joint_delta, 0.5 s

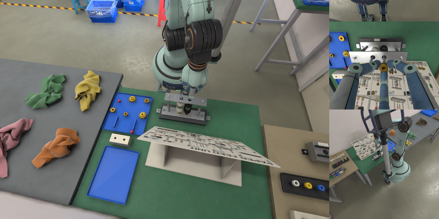R joints -22 -16 128 -5 58 -36, 259 100 974, 0 0 -100, 50 86 0, 17, tips 0 -17 146, 14 7 146, -14 8 147. Torso joints 155. Base. Camera 626 71 1484, -47 -11 -88, -18 98 -3

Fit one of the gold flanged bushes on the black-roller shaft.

R506518525500457498485t500507497i493497497m507494496 B500500500
